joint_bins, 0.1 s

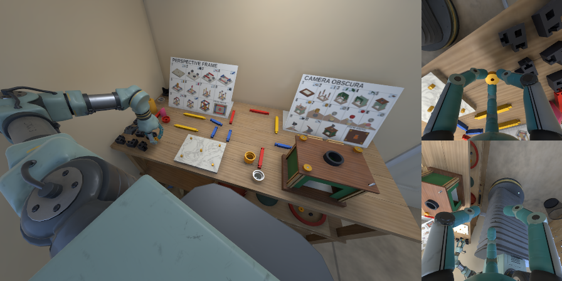R joints 3 124 -7 108 -68 89 -19, 336 -427 322, 0 29 -96, -100 0 0, 49, tips 0 -33 147, 28 16 147, -28 16 146. L joints 100 95 -118 109 -122 86 97, 304 542 56, 0 0 -100, -30 95 0, 20, tips 0 18 146, 15 -8 146, -16 -8 146. Torso joints 330. Base. Head 35 50. Camera 86 45 600, 52 37 -77, 57 -82 0

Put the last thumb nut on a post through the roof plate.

128 128 128 128 128 128 128 89 128 128 128 128 128 128 128 128 128 130 127 136 134 122 142 129 9 128 128 128 128 128 128 128 128 128 128 128 128 128 128 128
